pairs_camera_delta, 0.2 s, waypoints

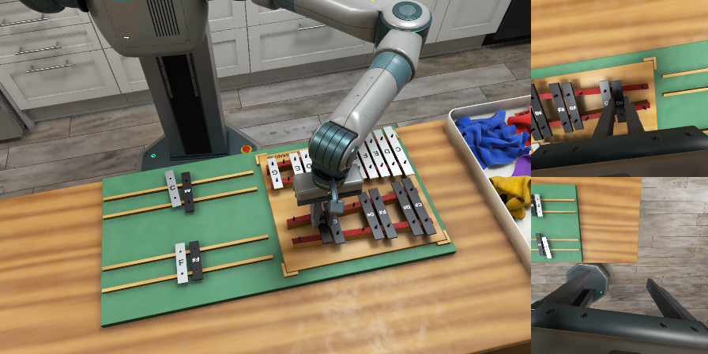R -640 -124 828, 3 57 82, -100 7 -1, 128. L 126 96 963, 3 57 82, -98 18 -9, 21. Base. Camera 1727, -3 -57 -82

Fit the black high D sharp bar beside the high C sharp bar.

R: position x=+0 y=+0 z=+0 rotation rx=-0.1 ry=+0.0 rz=+0.0 | L: position x=+0 y=+4 z=+6 rotation rx=-0.3 ry=+0.0 rz=+0.0 grip=-21 | base forward=+0 left=-1 turn_left=+0.0
